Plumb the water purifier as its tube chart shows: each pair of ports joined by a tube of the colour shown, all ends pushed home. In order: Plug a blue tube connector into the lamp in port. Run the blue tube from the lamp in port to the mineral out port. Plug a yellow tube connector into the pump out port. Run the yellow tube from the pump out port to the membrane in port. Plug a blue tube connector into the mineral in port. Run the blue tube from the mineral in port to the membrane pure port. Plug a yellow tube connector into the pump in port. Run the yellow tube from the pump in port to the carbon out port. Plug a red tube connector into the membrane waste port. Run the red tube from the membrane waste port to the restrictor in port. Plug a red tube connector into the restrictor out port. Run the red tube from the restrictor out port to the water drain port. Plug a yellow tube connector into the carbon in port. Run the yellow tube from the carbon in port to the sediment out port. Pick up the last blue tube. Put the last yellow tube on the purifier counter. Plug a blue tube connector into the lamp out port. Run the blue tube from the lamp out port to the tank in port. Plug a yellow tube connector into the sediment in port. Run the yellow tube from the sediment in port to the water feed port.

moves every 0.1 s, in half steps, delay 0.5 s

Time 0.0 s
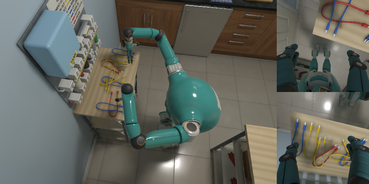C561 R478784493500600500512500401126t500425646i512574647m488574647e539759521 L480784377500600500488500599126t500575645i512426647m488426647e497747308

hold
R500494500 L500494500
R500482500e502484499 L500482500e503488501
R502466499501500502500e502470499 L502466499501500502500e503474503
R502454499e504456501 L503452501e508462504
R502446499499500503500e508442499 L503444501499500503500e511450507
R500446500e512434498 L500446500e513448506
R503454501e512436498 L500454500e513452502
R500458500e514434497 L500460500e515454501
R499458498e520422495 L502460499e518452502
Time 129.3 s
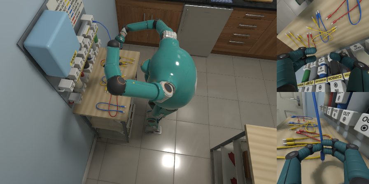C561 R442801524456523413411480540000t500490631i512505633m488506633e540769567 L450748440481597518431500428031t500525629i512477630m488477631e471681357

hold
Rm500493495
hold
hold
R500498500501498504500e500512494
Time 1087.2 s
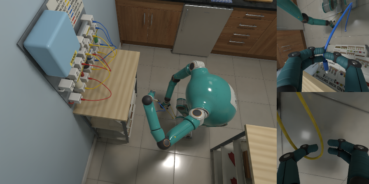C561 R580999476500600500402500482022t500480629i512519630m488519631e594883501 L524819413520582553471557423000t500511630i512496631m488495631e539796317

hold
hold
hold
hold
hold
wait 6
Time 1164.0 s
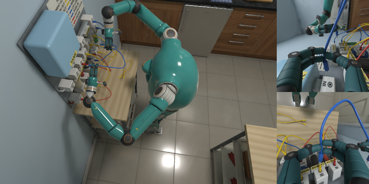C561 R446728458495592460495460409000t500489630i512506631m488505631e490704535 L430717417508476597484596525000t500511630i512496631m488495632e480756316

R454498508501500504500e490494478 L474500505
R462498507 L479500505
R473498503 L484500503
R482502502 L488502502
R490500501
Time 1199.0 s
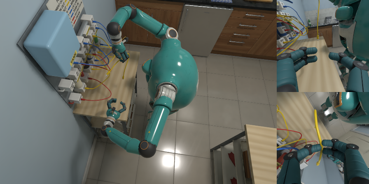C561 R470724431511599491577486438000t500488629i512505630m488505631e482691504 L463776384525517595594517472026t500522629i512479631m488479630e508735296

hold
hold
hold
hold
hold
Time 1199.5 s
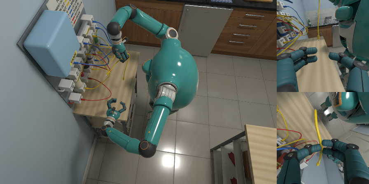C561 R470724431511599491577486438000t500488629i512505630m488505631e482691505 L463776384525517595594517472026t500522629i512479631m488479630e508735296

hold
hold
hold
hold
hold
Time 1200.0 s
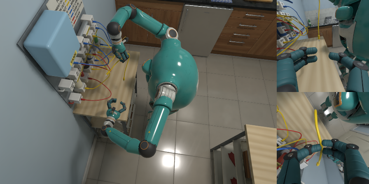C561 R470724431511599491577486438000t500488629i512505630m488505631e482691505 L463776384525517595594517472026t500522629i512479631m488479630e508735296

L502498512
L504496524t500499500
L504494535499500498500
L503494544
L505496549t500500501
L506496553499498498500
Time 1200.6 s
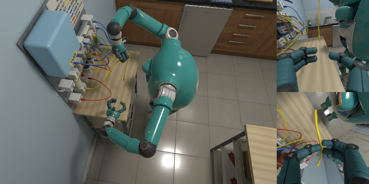C561 R470724431511599491577486438000t500488629i512505630m488505631e482691505 L463776384525517595594517472026t500522629i512479631m488479630e508736296

L507496555499498496500i500501500m500501500
L505494557
L505496557497498499500
L507498557
L507498557499498498500e470512517
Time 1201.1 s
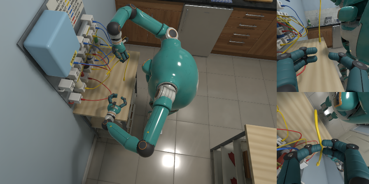C561 R470725431511599491577486438000t500488629i512505630m488505631e482691505 L464775395525517595595516472026t500522629i512479631m488479630e505739297

L505498557499498496500e464502519
L507498557e459494523
L509502556e457492524
L509504556e458492525
L510506554499500498500e459496527
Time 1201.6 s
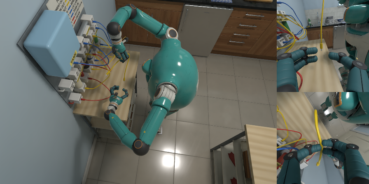C561 R470724431511599491577486438000t500488629i512505630m488505631e482691505 L466774411524518595595514473025t500522630i512480630m488480630e498744301

L510506547e464496525
L510510539
L507506527e478498516
L506506517
hold
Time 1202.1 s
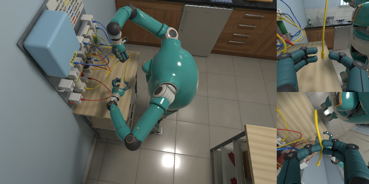C561 R470724431511599491577486438000t500488629i512505630m488505631e483691504 L469774427524518595596512473025t500522630i512480630m488480630e486743308

hold
L500498500
hold
L500500500t500496500i500504500m500504501
Lt500495500i500505500
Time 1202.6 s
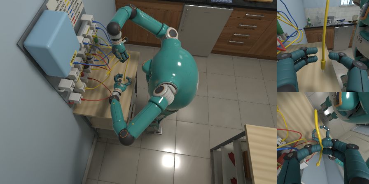C561 R470725431511599491577486438000t500488629i512505630m488505631e482691505 L471776435525518595596511473025t500522630i512480630m488480630e481743312

L501502497i500505500m500505500e500490500
Lt500496500i500505500m500505500
Lt500497500i500505500m500505500
Lt500497500i500505500m500505500
Lt500497500i500505500m500505500
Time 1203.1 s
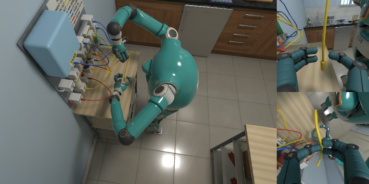C561 R470724431511599491577486438000t500488629i512505630m488505631e482691505 L471776435524518595596511473022t500520630i512481631m488481631e481743312

Lt500496500i500505500m500505500
Lt500496500i500505500m500505500
Lt500495500i500505500m500505500
Lt500495499i500506499m500506499
Lt500499499i500506499m500506499
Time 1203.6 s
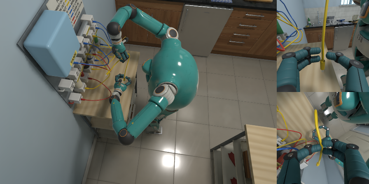C561 R470725431511599491577486438000t500488629i512505630m488505631e483691505 L471776435524518595596511473010t500515630i512489631m488488631e481742312

Li500502499m500507499
Lt500497498i500503498m500503498
Lt500493496i500504497m500503497
hold
Lt500494497
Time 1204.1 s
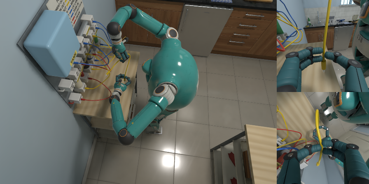C561 R470725431511599491577486438000t500488629i512505630m488505631e483691505 L471776435524518595596511473002t500512631i512493632m488493632e481742312

hold
hold
hold
hold
hold
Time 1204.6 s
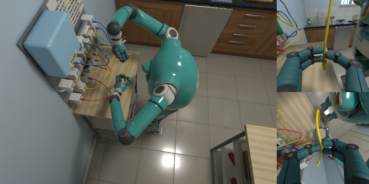C561 R470724431511599491577486438000t500488629i512505630m488505631e483691505 L471776435524518595596511473002t500512630i512493631m488494631e481742312

R502496495499496503500 L499498492502500506500
R503492490496492506500 L499494485502500512500
R504488488494488508500 L498492482503502514500
R504488488494488508500 L497492480503502516500
R504488486493488509500 L495492479506502517500
R501488485493488509500 L495490479506504517500
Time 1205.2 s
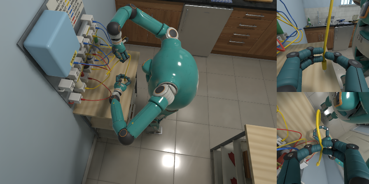C561 R470724431510599490578486439000t500488629i512505630m488505631e483691504 L471776434524518595596513473002t500512631i512493631m488494631e481742312

R499488485493488509500 L492490477504502518500
R500488483493486509500 L493490479505502520500
R500488481493486509500 L492488477505504521500
R499488479491486510500 L489486476505504521500
R499488479491486510500 L490486478505502521500
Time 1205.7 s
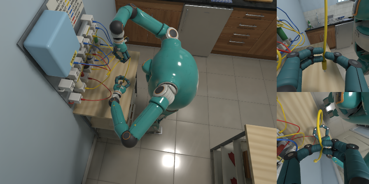C561 R471721427503599485585490449000t500488629i512505631m488505631e483690504 L470774429523517596592529472002t500512631i512493631m488494631e486740308

R497490480493486509500 L491484480505502521500
R497490480493486509500 L490482478506504523500
R497488480493486509500 L488480477504506524500
R492488477493488509500 L486478477502504525500
R489490476492488507500e501496491 L484476478502504525500
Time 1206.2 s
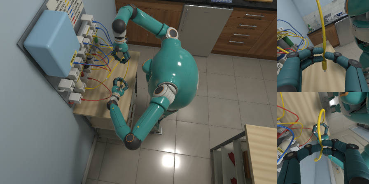C561 R470718422497597478592494461000t500488629i512505631m488505631e483690502 L467770423522517596583548472002t500512631i512493631m488494631e490738305

R491490475492488507500 L483474476502504525500
R490490478492488507500 L481474477503504527500
R488492479494488506500 L481472481503504527500
R486494479494490506500 L479472482501504527500
R486494477492488507500 L478472485502504529500
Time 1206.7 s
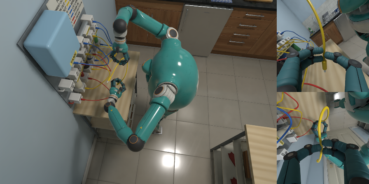C561 R468715415492595471596500474000t500488629i512505631m488505631e483690500 L464764417522519596569566471002t500512631i512493631m488494631e494734303

R485494476492486507500 L477474489504506528500
R483496476494490506500 L476478493503504527500
R484500478496494506500 L475478496503502527500
R482502479496496506500 L472478499501502527500
R481502481498496505500 L470480500501502527500
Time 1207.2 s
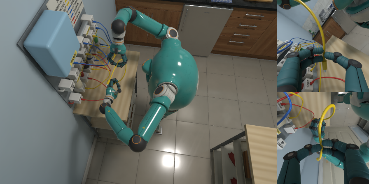C561 R465713409490593463599505485000t500488629i512505631m488505631e482691497 L458757411520522595548583471002t500512631i512493631m488494631e496730301

R477502483499496504500 L466482501503502527500
R477502483499498504500 L463482503503502527500
R477504483499498504500 L463482503503500527500
R478504485498498505500 L463484503502500525500t500494497
R479502488498498505500 L462486505502500525500
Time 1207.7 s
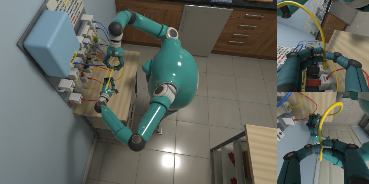C561 R460712403488590459599509491000t500488629i512505631m488505631e480693492 L451751410517525595525593472002t500512631i512493631m488494631e494730303

R480502490 L460488506501500527500m500504498
R480504490499498503500 L462490505502500525500
R480504490499498504500 L465492502501502521500
R480502492 L463494504502502516500i500505497
R485502493 L462496507502500512500m500505497
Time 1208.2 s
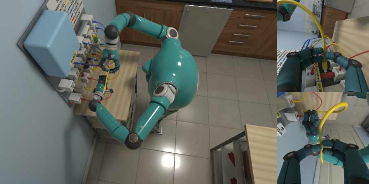C561 R454713399485590458599513494000t500488629i512505631m488505631e480694488 L440746411512525596501597474001t500512631i512493631m488494631e489732306

R483504493 L464498506500498506500t500494496
R483502493 L468498505
R485502495 L468498507
R488504496 L470498506
R487504498 L472498506500500500500
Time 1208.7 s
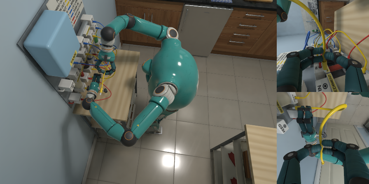C561 R448714396484589458599515495000t500488629i512505631m488505631e479695484 L429744413509525596483596476001t500512631i512493631m488494631e483735310

R487502498 L473498507t500493496
R489502498 L477500506
R492502496 L479500505i500505497
hold
R498500501 L496500501
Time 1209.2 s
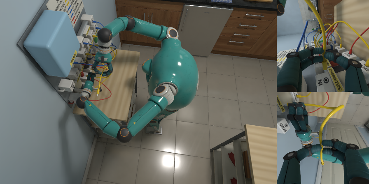C561 R444715395484589458599515495000t500488629i512505631m488505631e479695482 L421744414508526596482595476001t500512630i512494631m488494631e477736315

hold
R500500500
Lt500493496i500506497m500506497
hold
hold
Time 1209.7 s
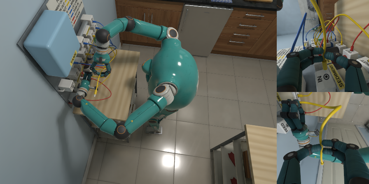C561 R442715395484589458599515495000t500488629i512505631m488505631e479696481 L417744416508526596482595476000t500511630i512494631m488494631e474737319

hold
hold
L500500500498500501500
L497500499494500502500
L496500499491500503500
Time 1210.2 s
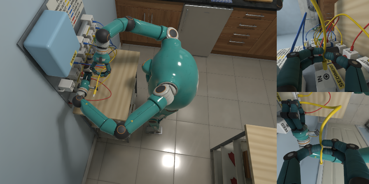C561 R442715395484589458599515495000t500488629i512505631m488505631e479696481 L416744416508526596482595476000t500511630i512494631m488494631e474737319

L492500503486500503500
L491502503484500503500
L489502504482500504500
L489502504482500504500
L490500501482498504500
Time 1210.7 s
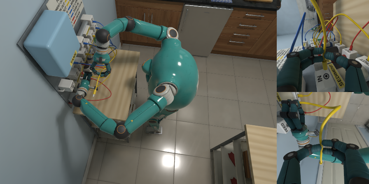C561 R442715395484589458599515495000t500488629i512505631m488505631e479696481 L416744416508529595481594472000t500511630i512494631m488494631e474736319

L492500501486498503500
L492500501
L492502501
L492500501
L492498501t500494497i500504498m500504498
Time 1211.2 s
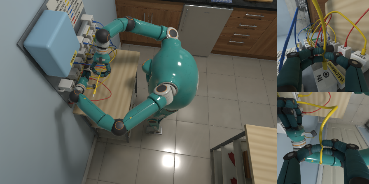C561 R442715395484589458599515495000t500488629i512505631m488505631e479696481 L413745416506545589477588458000t500511630i512494631m488495631e471730323

L492500503t500496498i500503499m500503499
L494500502m500503498
hold
hold
hold
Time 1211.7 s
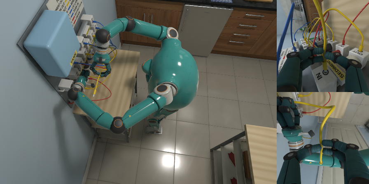C561 R442715395484589458599515495000t500488629i512505631m488505631e479696481 L411745416505547588477586455000t500511630i512494631m488494631e469729324

L496500499
L492500501
L490500501
L489500500t500495497i500504498
L489500498t500494496m500504497
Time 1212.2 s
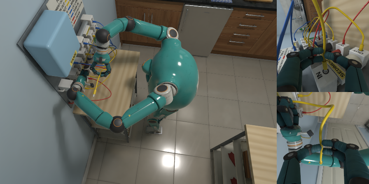C561 R442715395484589458599515495000t500488629i512505631m488505631e479696481 L410745417505547588477586455001t500512631i512493631m488494631e469729325

L489502500i500505497m500505497
L489500500t500493496
L487500500i500506497m500506497
Lt500493496
L487502500
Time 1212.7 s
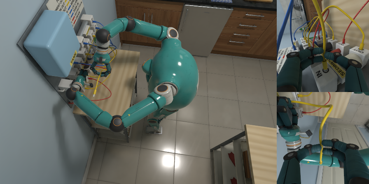C561 R442715395484589458599515495000t500488629i512505631m488505631e479696481 L409745417506547588477586455001t500512630i512493631m488494631e468729326

L485502499
hold
L487502498
L485502499
L483502500
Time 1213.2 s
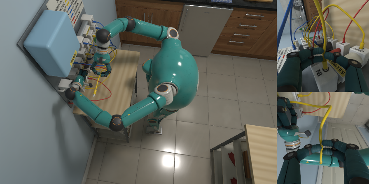C561 R443715395484589458599516495000t500488629i512505631m488505631e479696481 L408744417506547588477586455000t500511630i512494631m488494631e467729327

hold
L487500500
hold
L485502499
L483502500
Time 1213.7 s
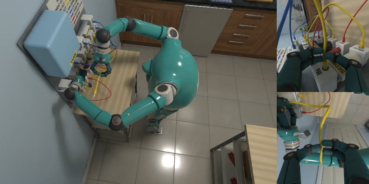C561 R442715395484589458599515495000t500488629i512505631m488505631e479696481 L407745417506547588477586455000t500511630i512494631m488494631e467729328

hold
hold
L483502500
hold
hold
